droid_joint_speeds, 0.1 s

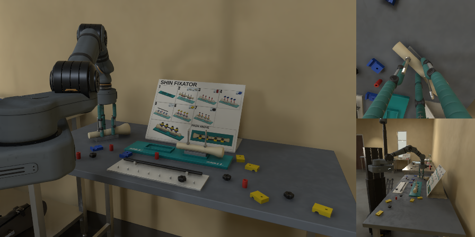R joints -37 -33 59 69 -16 61 44, 345 537 886, 0 0 -100, -17 99 0, 44. Torso joints 799. Base. Camera 109 -679 1273, 43 87 -26, 90 -44 2

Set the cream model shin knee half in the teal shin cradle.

[-0.01, 0.01, -0.10, 0.02, -0.03, 0.10, -0.04, 0.73, 0.001, 0.000, 0.000, 0.00]
